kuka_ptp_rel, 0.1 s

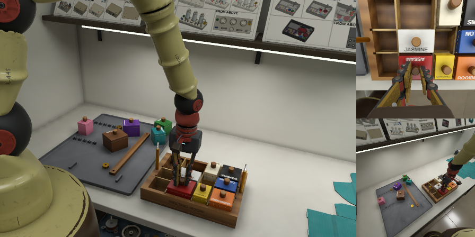R joints 8 12 42 101 0 25 -35, 498 -64 958, 0 0 -100, 46 -89 0, 18. Torso joints 344. Base. Camera -55 -549 1545, 65 61 -45, 71 -70 6

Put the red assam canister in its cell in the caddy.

PTP_REL {A1 -0.06, A2 -0.01, A3 0.00, A4 0.00, A5 0.00, A6 0.01, A7 0.06}
GRIP(33.8)
